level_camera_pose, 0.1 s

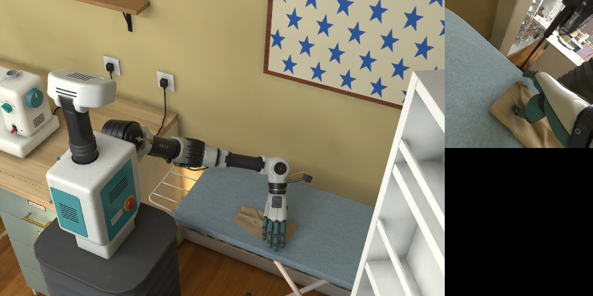R 219 1457 1254, 13 99 -5, -19 -2 -98, 92, tips 13 30 121, 24 128 112, 4 147 108, -17 140 103, -36 120 88. Camera 1490, 0 65 76, 100 -1 0
R555864564513599495481498402092t500500500i500500500m500500500r500500500l500500500

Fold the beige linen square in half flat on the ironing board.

R555864565513599491481494402094t498497501m500499501
